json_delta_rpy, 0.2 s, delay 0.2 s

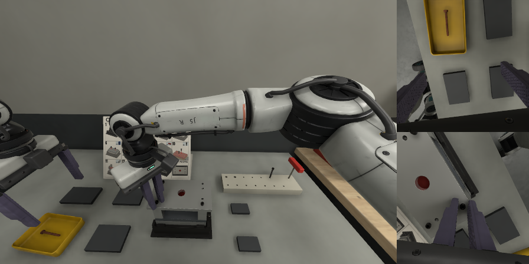R 388 119 157, 0 0 -100, -74 67 -1, 17. L 395 397 177, 0 0 -100, 100 -4 0, 128. Base. Camera 160 -1 527, 86 -1 -51, -1 -100 0

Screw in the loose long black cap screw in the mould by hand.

{"right": {"position": {"x": 0.9, "y": 0.1, "z": 0.6}, "rotation": {"roll": 0.0, "pitch": 0.1, "yaw": 23.2}}}
